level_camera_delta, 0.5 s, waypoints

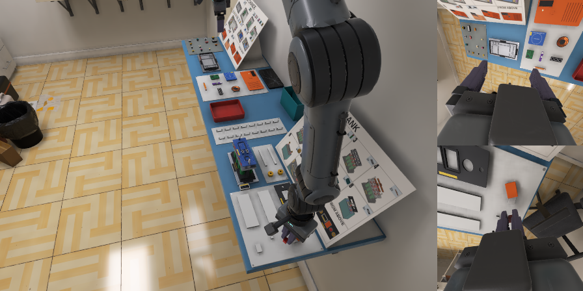R 200 750 341, -1 100 0, 64 0 -77, 11. L 0 508 1246, 1 93 36, 12 35 -93, 94. Base. Camera 1622, 0 73 68, 100 0 0

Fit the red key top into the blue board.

R494485499500499499489 B500501500
